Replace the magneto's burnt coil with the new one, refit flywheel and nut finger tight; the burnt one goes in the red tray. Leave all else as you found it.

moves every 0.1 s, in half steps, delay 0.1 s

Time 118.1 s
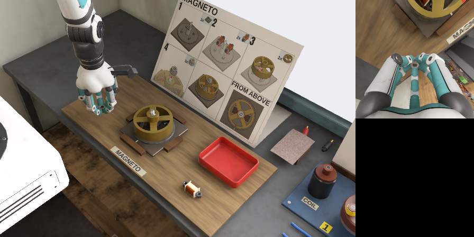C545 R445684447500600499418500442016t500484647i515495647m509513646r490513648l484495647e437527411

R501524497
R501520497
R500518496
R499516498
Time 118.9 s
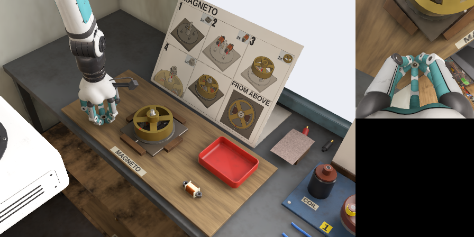C545 R444693447500600500418500442016t500484647i515495647m509513646r490513648l485495647e438534415

hold
R499502498
R499502498
R501502497
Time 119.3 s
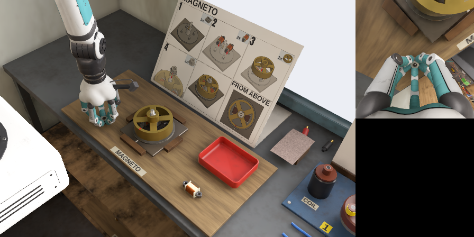C545 R445694447500600500418500442016t500484647i515495647m509513646r490513648l485495647e438535415

R501500497
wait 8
R499500498
hold
R501500497
R501502497
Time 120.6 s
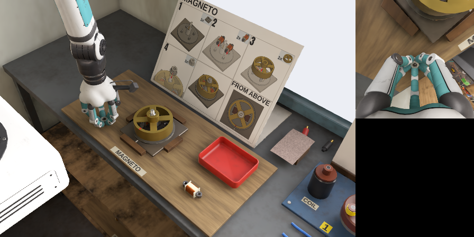C545 R445694447500600500418500442016t500484647i515495647m509513646r491513647l485495647e438535415

hold
hold
hold
R500502496
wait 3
Rt500504498i497501499m497498499r503494497l505502498
Rt500501500i499500500m499500500r500499500l501500500
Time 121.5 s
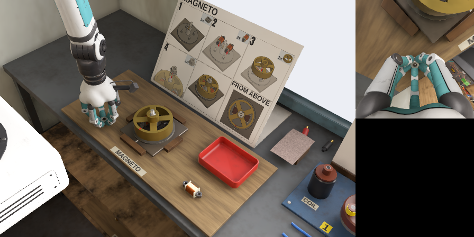C545 R445694447500600500418500442016t500484647i515495647m509513646r491513647l485495647e438535415

Rt500499500i501500500m500501500r500501500l499500500
Rr499501500
Rt500499500i501499500m501501500l499500500
Rt500498500i501499500r499501500l499500500
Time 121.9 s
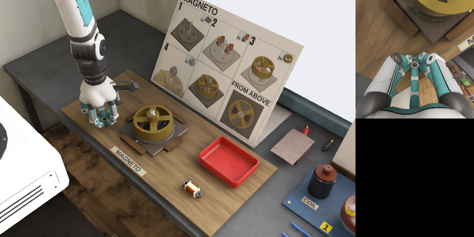C545 R445694447500600500418500442018t500483647i516495647m510514647r490514647l483494647e438535415

Rt500494500i505498500m503504500r497504500l495499500
Rt500490499i509497499m504506499r494508499l491497499
Rt500490499i509497499l490497499
Ri507498500r495507500
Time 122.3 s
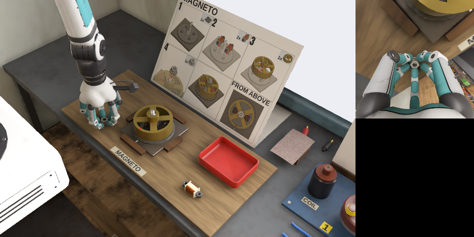C545 R445695447500600500418500442032t500475646i523492646m514519646r486519646l477493646e438535415

Rt500496500i501500500l497499500
Rt500501501i498501501m500500501r500500501l502501501
Rt500502499i497501499m498497499r502498499l503501499
Rt500505498i494502497m496494497r505494497l507502497
